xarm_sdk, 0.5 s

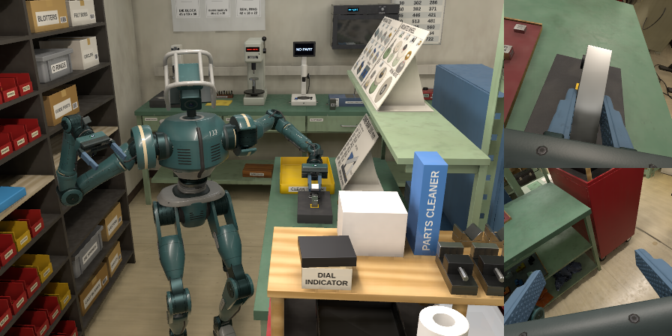R 291 -356 345, 71 48 -52, 57 -82 1, 110. L 262 451 96, 78 -39 -48, -45 -89 0, 28. Base. Camera 1907 -429 887, -88 32 -35, 35 94 -2
right.set_servo_cartesian([290.5, -356.1, 345.4, 178.7, -58.9, 35.8])
right.set_gripper_position(850)
left.set_servo_cartesian([262.1, 450.8, 95.9, 179.5, -61.3, -26.2])
left.set_gripper_position(215)
base.move(0.0, 0.0, 0.0)

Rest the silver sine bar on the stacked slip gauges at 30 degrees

right.set_servo_cartesian([290.3, -356.7, 345.2, 178.7, -58.9, 35.7])
left.set_servo_cartesian([262.7, 451.2, 88.7, 179.6, -61.5, -26.3])
left.set_gripper_position(1)
base.move(0.1, 0.1, 0.0)
